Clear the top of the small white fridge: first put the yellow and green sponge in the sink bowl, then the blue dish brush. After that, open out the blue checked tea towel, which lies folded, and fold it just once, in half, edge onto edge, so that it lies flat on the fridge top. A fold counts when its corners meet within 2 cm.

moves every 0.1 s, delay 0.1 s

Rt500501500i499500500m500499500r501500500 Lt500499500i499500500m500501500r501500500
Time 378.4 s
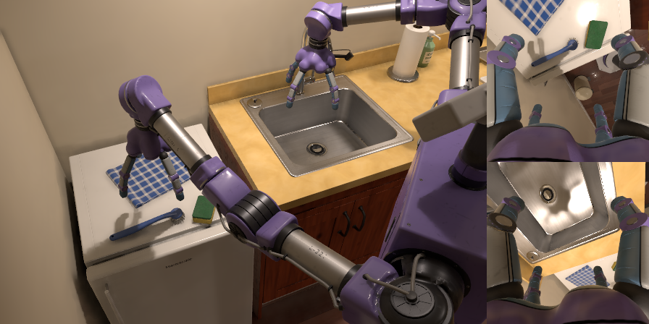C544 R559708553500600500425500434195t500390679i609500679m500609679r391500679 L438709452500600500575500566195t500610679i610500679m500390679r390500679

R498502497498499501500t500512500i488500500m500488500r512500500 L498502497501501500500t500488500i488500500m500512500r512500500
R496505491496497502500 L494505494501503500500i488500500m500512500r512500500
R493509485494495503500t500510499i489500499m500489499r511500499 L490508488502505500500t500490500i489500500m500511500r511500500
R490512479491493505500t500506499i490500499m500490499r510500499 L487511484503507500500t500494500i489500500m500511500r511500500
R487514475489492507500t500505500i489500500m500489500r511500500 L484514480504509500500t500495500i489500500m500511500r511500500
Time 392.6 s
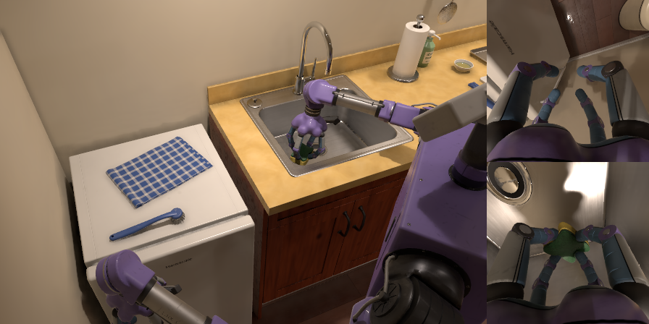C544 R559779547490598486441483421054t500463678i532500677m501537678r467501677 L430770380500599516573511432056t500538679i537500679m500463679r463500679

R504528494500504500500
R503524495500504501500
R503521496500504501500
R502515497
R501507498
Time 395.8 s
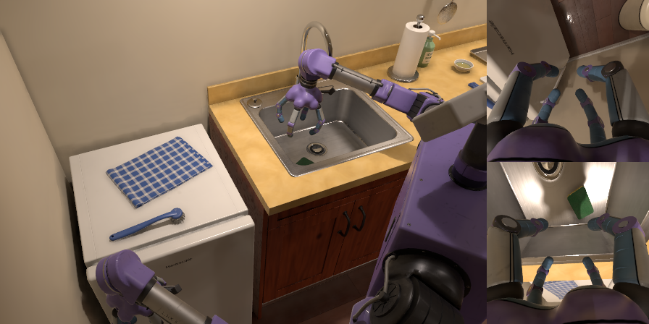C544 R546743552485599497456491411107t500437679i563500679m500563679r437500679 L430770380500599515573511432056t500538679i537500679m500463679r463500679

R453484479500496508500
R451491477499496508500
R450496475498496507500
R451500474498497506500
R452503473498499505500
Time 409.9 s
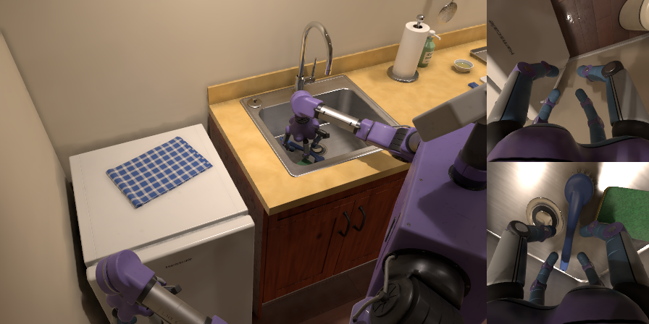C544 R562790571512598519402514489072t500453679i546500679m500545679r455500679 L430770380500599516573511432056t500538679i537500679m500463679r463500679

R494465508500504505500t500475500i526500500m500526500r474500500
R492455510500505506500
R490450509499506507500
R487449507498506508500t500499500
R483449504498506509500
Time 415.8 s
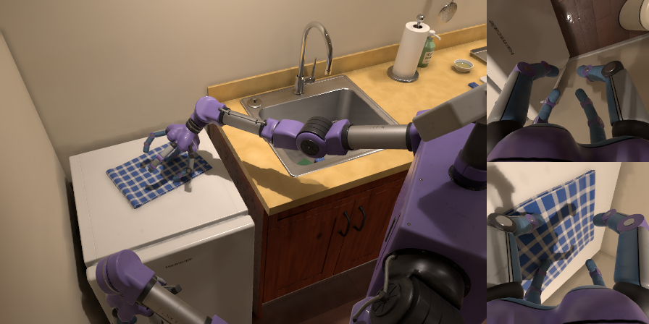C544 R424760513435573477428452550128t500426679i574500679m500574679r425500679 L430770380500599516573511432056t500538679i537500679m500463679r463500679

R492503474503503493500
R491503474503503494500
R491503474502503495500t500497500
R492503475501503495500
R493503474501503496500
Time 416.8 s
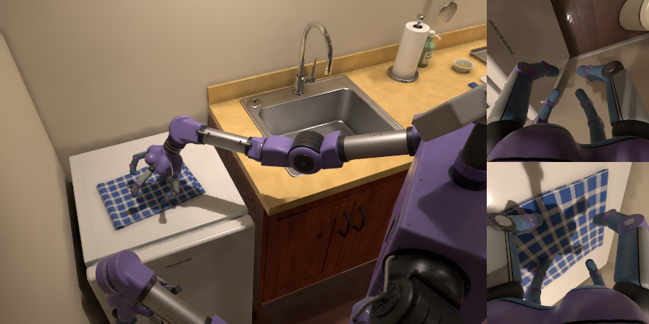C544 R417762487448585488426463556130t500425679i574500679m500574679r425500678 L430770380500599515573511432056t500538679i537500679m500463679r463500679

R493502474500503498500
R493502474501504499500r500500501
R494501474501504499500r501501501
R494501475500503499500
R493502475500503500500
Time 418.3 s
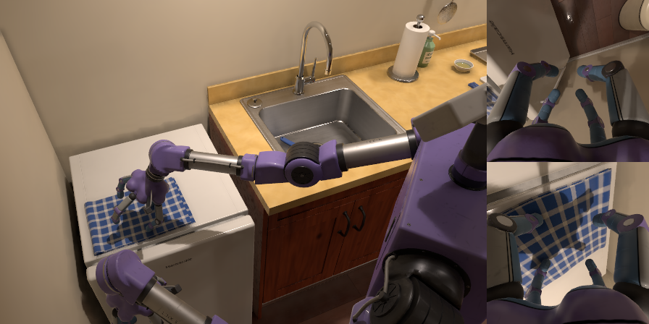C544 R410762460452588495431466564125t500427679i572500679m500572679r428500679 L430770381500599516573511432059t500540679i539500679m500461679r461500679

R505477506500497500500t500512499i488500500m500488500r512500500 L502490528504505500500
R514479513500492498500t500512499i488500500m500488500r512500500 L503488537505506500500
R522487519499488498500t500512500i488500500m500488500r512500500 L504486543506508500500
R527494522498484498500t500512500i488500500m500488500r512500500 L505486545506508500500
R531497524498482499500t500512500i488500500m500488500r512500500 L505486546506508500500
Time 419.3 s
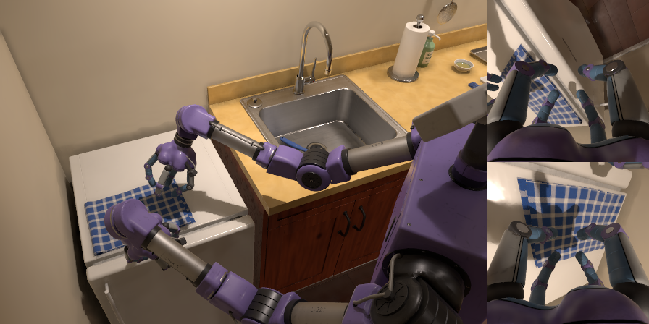C544 R435751477460588473410467528058t500460677i537500677m500538677r462500677 L436757424509594533553524418062t500541679i541500679m500459679r459500679

R536496522500482502500t500502500i496500499m500497499r504500499 L511494548505508499500
R536496522500482503500t500506499i492500498m500492498r508500498 L511494547505507499500
R537496521500482503500t500488506i518500508m500518508r482500508 L512495547505507498500
R537495520501483503500 L513496546504507498500
R535496519501484503500t500492503 L514497543504507499500
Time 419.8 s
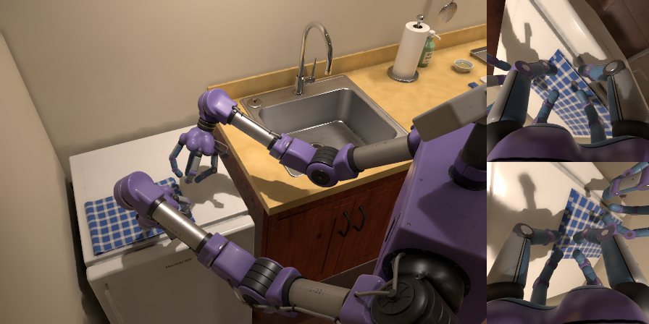C544 R454748488465586463408462498048t500464677i531500676m500532676r469500676 L442754450518590539541529414062t500541679i541500679m500459679r459500679

R532497517501485503500 L513497539504506500500
R524497513500488503500 L510498530503504500500
R517498509500491502500 L508498521502503500500
R509498505 L504499510
R503499502500498500500 L501500503
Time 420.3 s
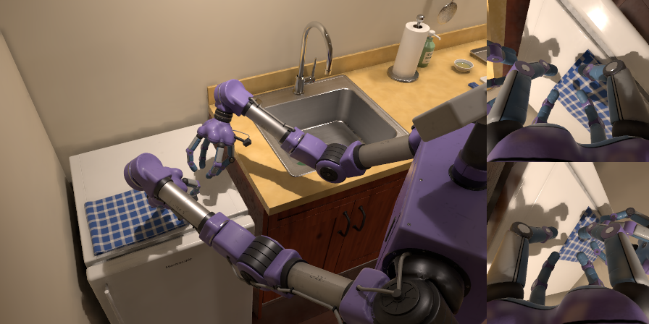C544 R468747494469585458412457478062t500460679i540500679m500541679r460500679 L448753467522588541533533412062t500541679i541500679m500459679r459500679

hold
hold
hold
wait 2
R499499499
hold
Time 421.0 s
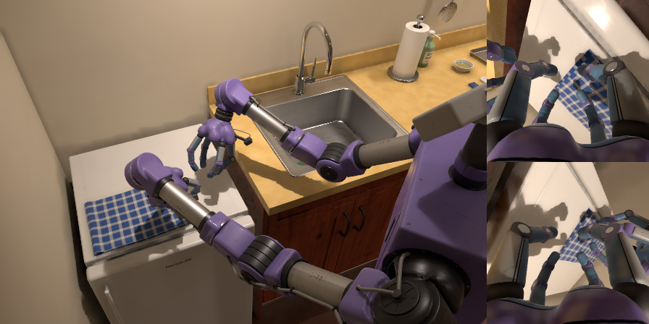C544 R468746494469585457413457478062t500460679i540500679m500541679r460500679 L448753467522588541534533412062t500541679i541500679m500459679r459500679

hold
hold
L500507500
L500515500
L500520499
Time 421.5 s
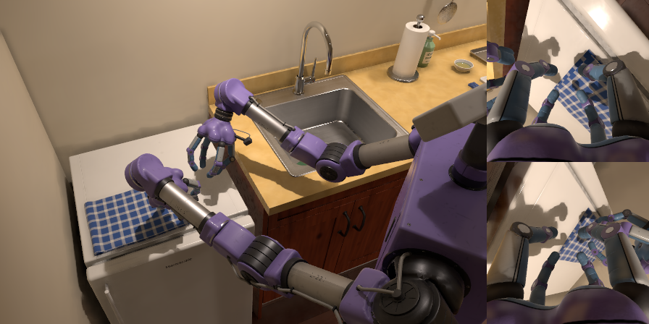C544 R468746494469585457413457478062t500460679i540500679m500541679r460500679 L448756467522588541534533412062t500541679i541500679m500459679r459500679

L500520499
L500518499
L500514499
L500510500
L500507500
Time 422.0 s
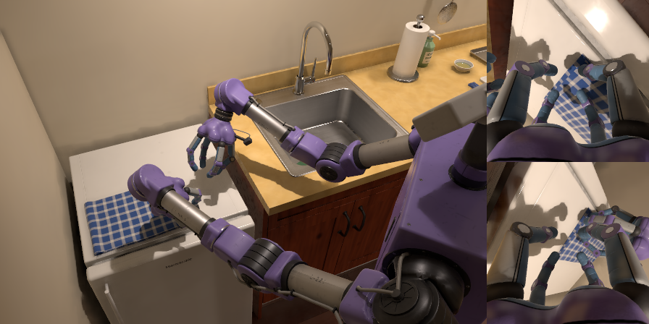C544 R468746494469585457413457478062t500460679i540500679m500541679r460500679 L448764466522588541534533412062t500541679i541500679m500459679r459500679

hold
L500503500
hold
L500502500t500502501
Lt500497501i495500500m500505500r504500500
L499503498
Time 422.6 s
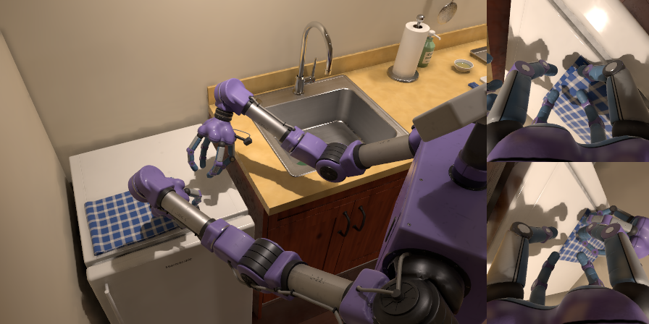C544 R468746494469585457413457478062t500460679i540500679m500541679r460500679 L448765467522588541534533412060t500539678i541500679m500459679r460500679

L499504497t500496500r504500500
L498504496t500496500i495500500m500505500r505500500
L498504496t500496500i495500500m500505500
L498504496t500497501i495500500m500505500r504501500
L499504496t500498501i495500500m500505500r504501500
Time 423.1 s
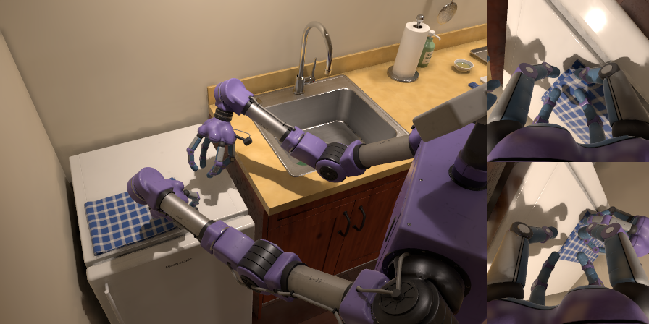C544 R468746494469585457413457478062t500460679i540500679m500541679r460500679 L447766465522588541534533412045t500531678i534500679m500466679r466499678

L499504496t500498501i495500500m500505500r504501500
L498505496t500498501i495500500m500505500r503501501
L498505496t500498502i495500500m500505500r503502501
L499505496t500498502i495500500m500505500r503502501
Lt500498502i495500500m500505500r504503501
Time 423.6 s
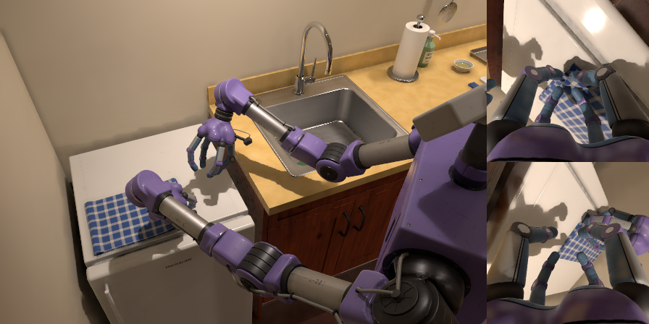C544 R468746494469585457413457478062t500460679i540500679m500541679r460500679 L446767464522588542534533412030t500523677i527500679m500473679r473497678

Lt500497501i495500500m500505500r504503501
L500504499t500497501i494500500m500506500r504503500
Lt500497501i494500500m500506500r505503500
Lt500497501i494500500m500506500r505503500
Lt500496500i494500499m500506499
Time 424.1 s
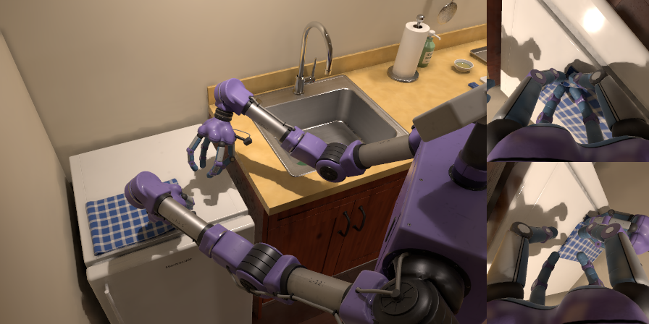C544 R468746494469585457413457478062t500460679i540500679m500541679r460500679 L446767463522588541534533412016t500516678i519500679m500481679r479498679

Lt500496500i494500499m500507499r505502500
Lt500496500i494500499m500507499r505502500
Lt500496500i495500500m500506499r505502500
Lt500495500i495500500m500507499r506502500
Lt500494499i493500499m500508498r502502499
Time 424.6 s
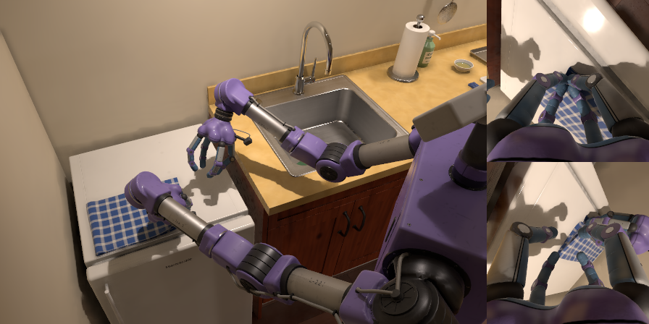C544 R468746494469585457413457478062t500460679i540500679m500541679r460500679 L446767463522588541534533412006t500512679i513500680m500486680r484498680

Lt500498499i491500501m500510500
Li490500499m500508499
Lt500496498i490500497m501508496r505503498
Lt500488494i482500487m501518488r515503492
Lt500481489i473500479m502528480r526503485
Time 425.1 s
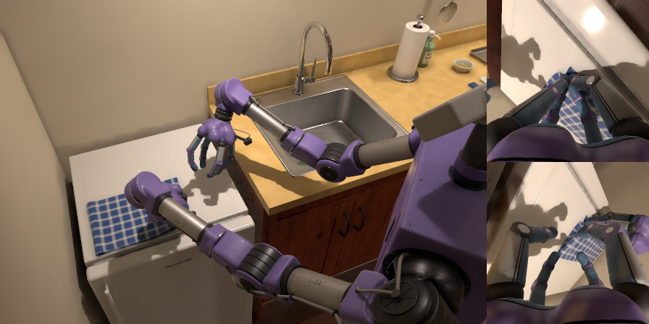C544 R468746494469585457413457478062t500460679i540500679m500541679r460500679 L446767463522588542534533412003t500511680i509500683m498489683r484497680

Lt500476485i466501472m502535474r532503479
L500497501i468501474m502533475
L497489501
L495481502
L494476502
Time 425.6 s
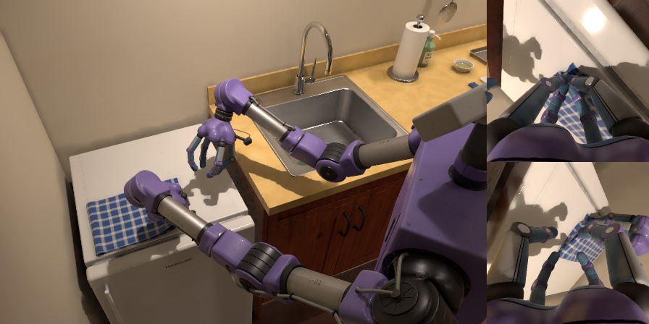C544 R468746494469585457413457478062t500460679i540500679m500541679r460500679 L445765463522588541534533412000t500509680i509499681m498491680r486497679

L494477503
L494479503
L496485501
L498493500
hold
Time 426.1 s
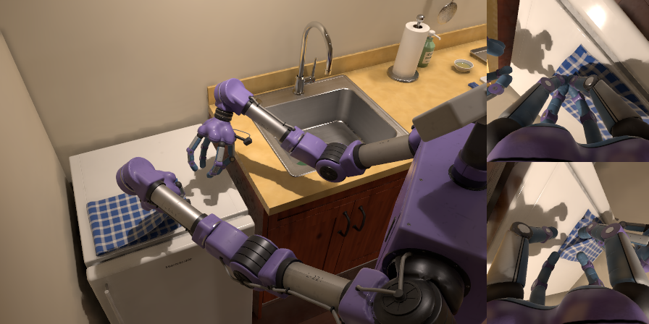C544 R468746494469585457413457478062t500460679i540500679m500541679r460500679 L443754464522588541534533412000t500509680i509499681m498491680r486497679

hold
hold
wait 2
R495501493500501499500t500505500i496500500m500496500r505500500 L497496500501505502500
R490501485501503498500 L493491500503509505500
R487501480501504498500m500496500r504500500 L489487500504512507500
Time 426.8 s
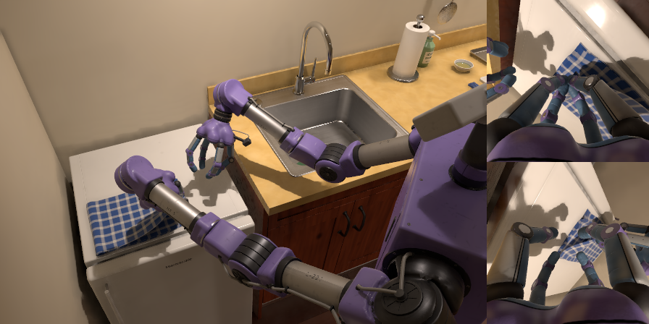C544 R466747491470585458412458479056t500463679i538500679m500538679r463500679 L441752464522588542527536410000t500509680i509499681m498491680r486497679

R486502479501505498500t500505498i492500497m500492497r508500497 L487485500504514509500
R486503478501505497500t500501500i500499500m500499500r501500500 L486485501504515510500
R486503477501505497500t500499501i500500501m500500501r499500501 L486486500504516510500
R485503478501505498500t500498501 L484487501504515510500
R485505479501505498500 L483488502505514510500
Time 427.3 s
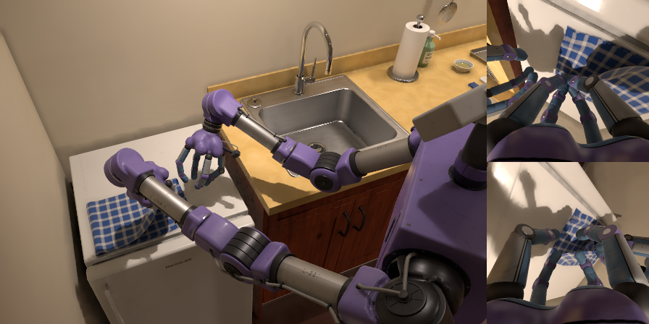C544 R459748481470587462408462486051t500465679i535500679m500535679r465500679 L434745464519589543497544410000t500509679i509499681m498491680r486497679

R486506479501504497500r499500500 L482491501505514510500
R486506478501505497500 L481492501505514511500
R486507479502505498500 L480493502506513512500
R486507479502505498500 L480495502506513512500
R486508479501505498500 L479498502506512512500
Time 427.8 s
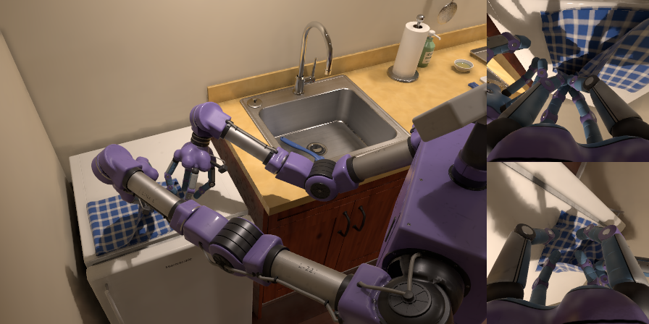C544 R451751470471590466406467493052t500465679i535500679m500536679r464500679 L424741465513587547466548419000t500509679i509499681m498491680r486497679

R486508479501505498500 L479499503507512513500
R488508482501505498500 L479501502507511514500
R490505485501504498500 L479502502506510513500
R495503491 L482503502505509511500
R498501497 L486502501504507509500
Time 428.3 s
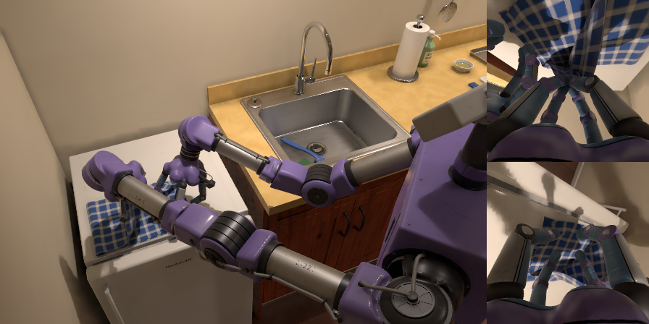C544 R445755460473591470404471501052t500465679i535500679m500536679r464500679 L412741467504583555437545437000t500509679i509499681m498491680r486497679

R500501500 L492502500503503506500
hold
hold
hold
hold
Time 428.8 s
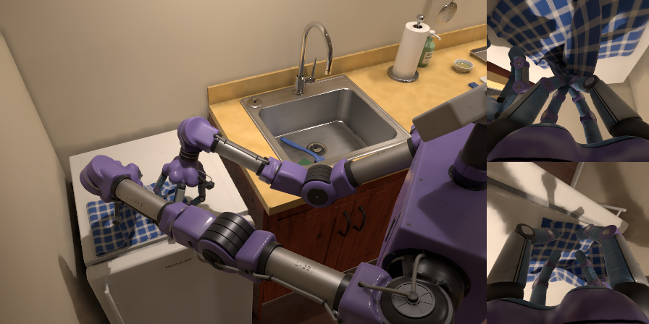C544 R445755460472591470404471501052t500465679i535500679m500536679r464500679 L410741467502582557433544440000t500509679i509499681m498491680r486497679

hold
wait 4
R500510500
R499519500
R500523500
R499520500
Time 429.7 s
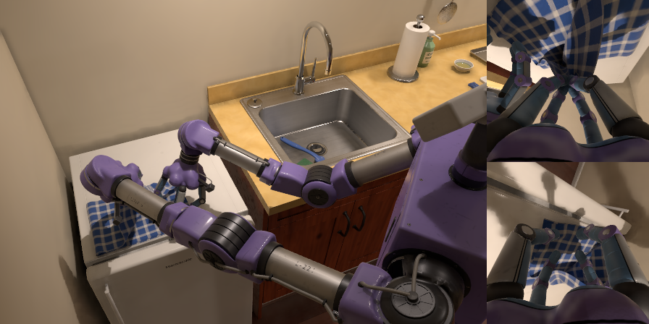C544 R445759460473591470404471500052t500465679i535500679m500536679r464500679 L410741467502582557433544440000t500509679i509499681m498491680r486497679

R500516500501501500500
R500511500
hold
hold
R500502500t500498501
